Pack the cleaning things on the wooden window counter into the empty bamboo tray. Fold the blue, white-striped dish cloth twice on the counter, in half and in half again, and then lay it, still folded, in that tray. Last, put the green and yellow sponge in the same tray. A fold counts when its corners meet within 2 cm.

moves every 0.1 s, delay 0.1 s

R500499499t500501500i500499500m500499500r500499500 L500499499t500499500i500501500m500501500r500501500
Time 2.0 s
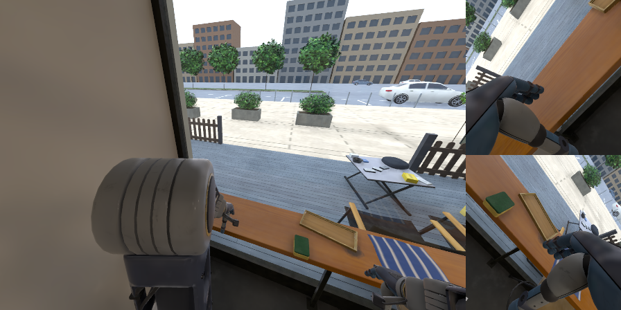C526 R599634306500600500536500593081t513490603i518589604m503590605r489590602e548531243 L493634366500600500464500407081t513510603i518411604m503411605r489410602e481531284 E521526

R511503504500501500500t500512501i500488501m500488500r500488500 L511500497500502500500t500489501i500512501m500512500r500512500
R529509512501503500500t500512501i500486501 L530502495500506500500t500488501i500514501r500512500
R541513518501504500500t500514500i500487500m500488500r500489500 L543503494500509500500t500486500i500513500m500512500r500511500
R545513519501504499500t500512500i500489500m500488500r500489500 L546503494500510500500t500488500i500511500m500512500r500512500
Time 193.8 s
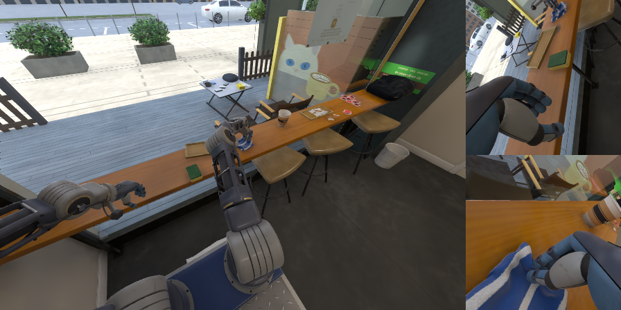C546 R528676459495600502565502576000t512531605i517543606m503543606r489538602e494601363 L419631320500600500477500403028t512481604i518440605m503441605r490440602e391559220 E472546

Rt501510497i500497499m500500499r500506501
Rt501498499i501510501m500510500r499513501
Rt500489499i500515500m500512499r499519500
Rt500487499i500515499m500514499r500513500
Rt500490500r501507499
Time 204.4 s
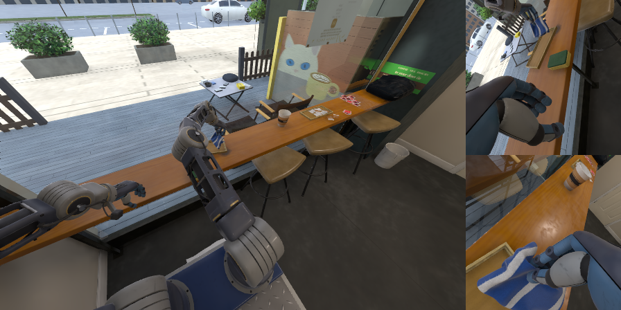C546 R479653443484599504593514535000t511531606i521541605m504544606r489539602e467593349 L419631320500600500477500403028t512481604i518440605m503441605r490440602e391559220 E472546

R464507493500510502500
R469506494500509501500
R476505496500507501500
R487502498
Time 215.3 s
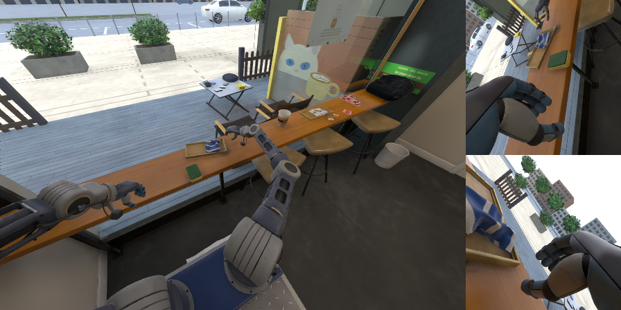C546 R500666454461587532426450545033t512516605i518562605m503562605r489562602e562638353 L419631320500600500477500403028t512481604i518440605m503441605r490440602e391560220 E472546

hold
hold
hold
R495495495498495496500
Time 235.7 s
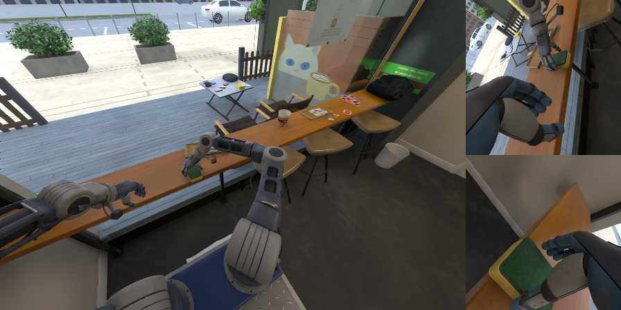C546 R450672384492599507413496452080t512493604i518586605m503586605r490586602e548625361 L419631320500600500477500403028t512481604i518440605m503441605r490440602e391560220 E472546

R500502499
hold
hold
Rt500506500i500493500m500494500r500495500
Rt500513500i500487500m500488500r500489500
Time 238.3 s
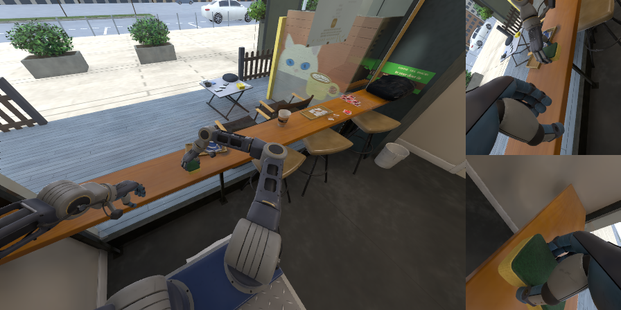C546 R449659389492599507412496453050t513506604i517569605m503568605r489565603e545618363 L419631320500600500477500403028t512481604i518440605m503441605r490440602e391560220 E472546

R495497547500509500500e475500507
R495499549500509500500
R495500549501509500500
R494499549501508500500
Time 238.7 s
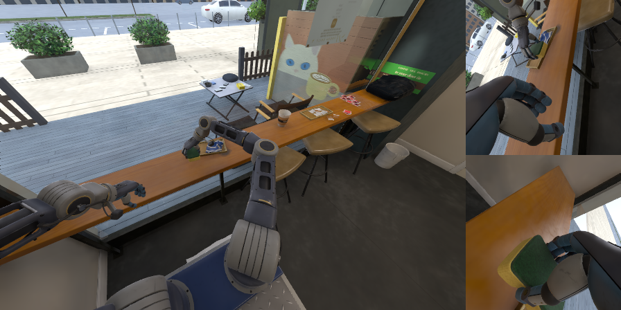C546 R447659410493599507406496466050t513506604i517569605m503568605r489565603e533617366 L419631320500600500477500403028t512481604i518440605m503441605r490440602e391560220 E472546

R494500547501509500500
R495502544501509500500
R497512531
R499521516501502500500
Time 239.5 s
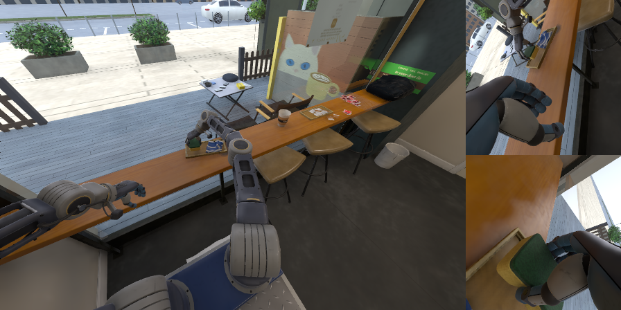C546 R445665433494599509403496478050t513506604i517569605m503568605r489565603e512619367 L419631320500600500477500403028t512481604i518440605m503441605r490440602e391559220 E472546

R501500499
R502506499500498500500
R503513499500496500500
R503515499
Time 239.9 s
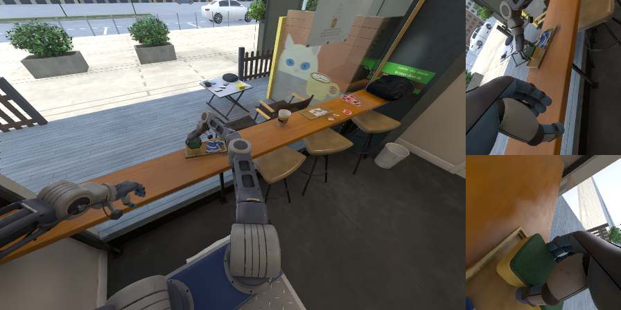C546 R445668433494599509403496475050t513506604i517569605m503568605r489565603e511620367 L419631320500600500477500403028t512481604i518440605m503441605r490440602e391560220 E472546

R502513499
R501511499
R501509499
R501505499
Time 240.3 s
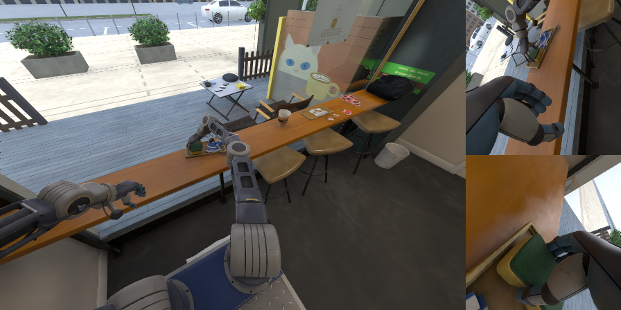C546 R446673433494599509403496474050t513506604i517569605m503568605r489565603e510623367 L419631320500600500477500403028t512481604i518440605m503441605r490440602e391560220 E472546

hold
hold
hold
Rt499503500i500500501m500501500r500499500
Rt499498501i500505501m500507501r500507500
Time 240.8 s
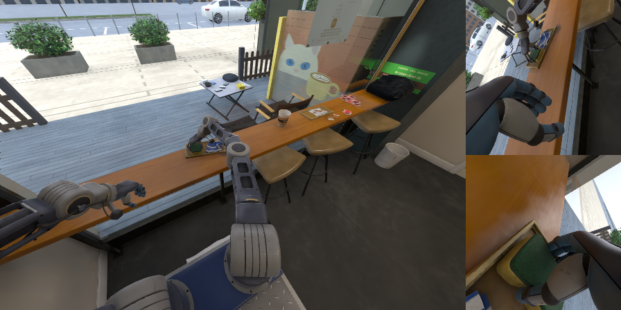C546 R446674433494599509403496474051t513505604i517570605m503569605r489566603e510623367 L419631320500600500477500403028t512481604i518440605m503441605r490440602e391560220 E472546

Rt499492500i500511500m500512500r500514500
Rt499492500i500511499m500512500r500515499
Rt500493499i500509499r500512499
Rt500497500i500504500r500506499
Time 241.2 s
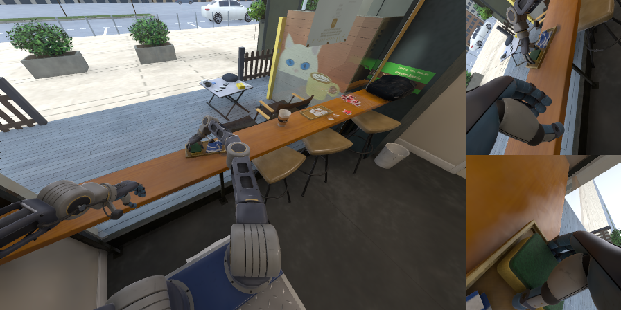C546 R446674433494599509403496474073t512496605i518582605m503582605r489582602e510623367 L419631320500600500477500403028t512481604i518440605m503441605r490440602e391560220 E472546

Ri500501500r500502500
Rm500501500
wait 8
R500491499
R500478499e500493501
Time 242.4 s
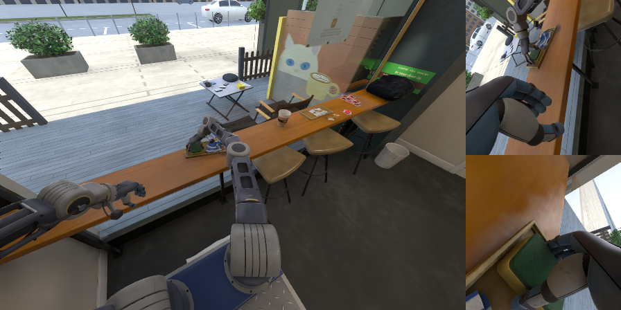C546 R446674433494599509403496474075t512496605i518583605m503583605r489584602e510623367 L419631320500600500477500403028t512481604i518440605m503441605r490440602e391560220 E472546

R501466498
R502458496
R506456489
R510460478
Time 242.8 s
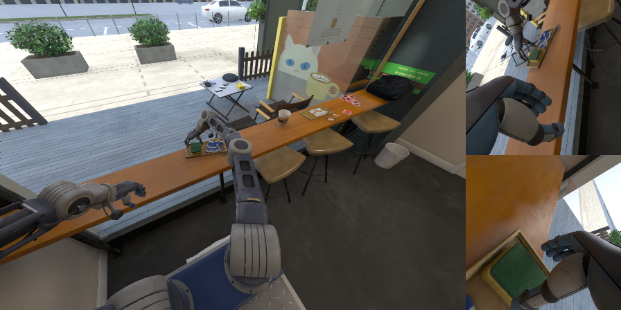C546 R446662432494599509403496474075t512496605i518583605m503583605r489584602e513618367 L419631320500600500477500403028t512481604i518440605m503441605r490440602e391560220 E472546

R516468469
R518475462e551491495
R519480459e550495491
R520482459e545493489
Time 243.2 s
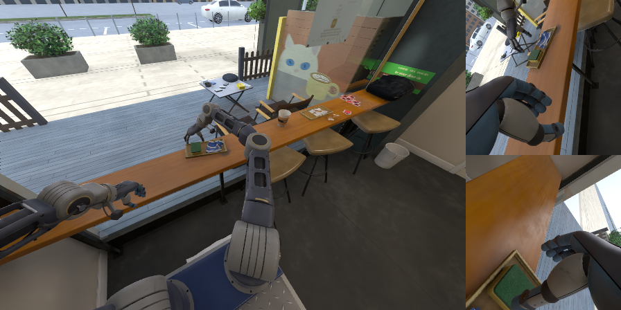C546 R452647418494599509403497474075t512496605i518583605m503583605r489584602e538610365 L419631320500600500477500403028t512481604i518440605m503441605r490440602e391559220 E472546

R520482459e540491488
R519482458e536490487
R515485467
R508493484
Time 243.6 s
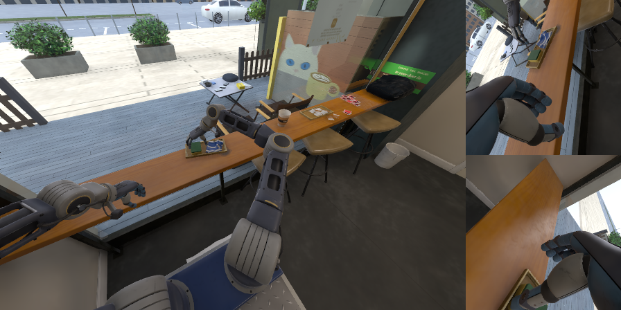C546 R460639401494599510403496474075t512496605i518583605m503583605r489584602e554606359 L419631320500600500477500403028t512481604i518440605m503441605r490440602e391559220 E472546

R502498496
hold
hold
hold
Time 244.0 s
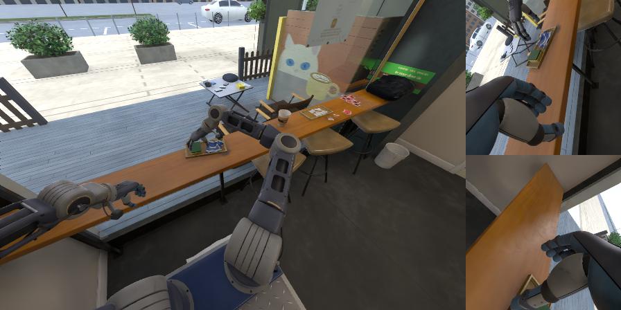C546 R461638399494599509403496474075t512496605i518583605m503583605r489584602e555606359 L419631320500600500477500403028t512481604i518440605m503441605r490440602e391560220 E472546

hold
hold
hold
hold
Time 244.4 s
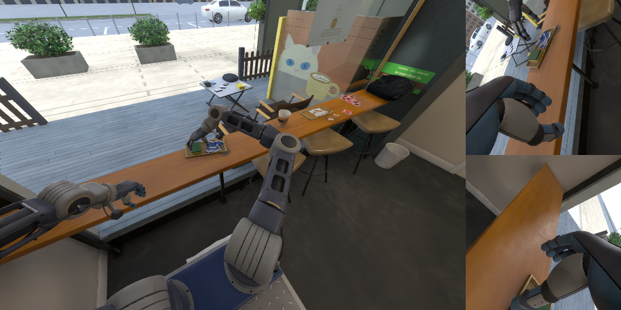C546 R461638399494599509403496474075t512496605i518583605m503583605r489584602e554606359 L419631320500600500477500403028t512481604i518440605m503441605r490440602e391559220 E472546

hold
hold
hold
hold
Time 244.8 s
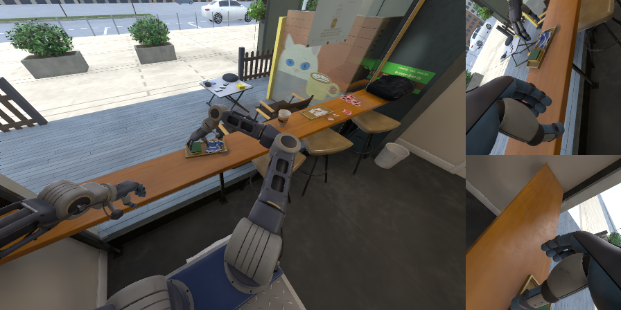C546 R461638399494599509403496474075t512496605i518583605m503583605r489584602e554606359 L419631320500600500477500403028t512481604i518440605m503441605r490440602e391559220 E472546

done
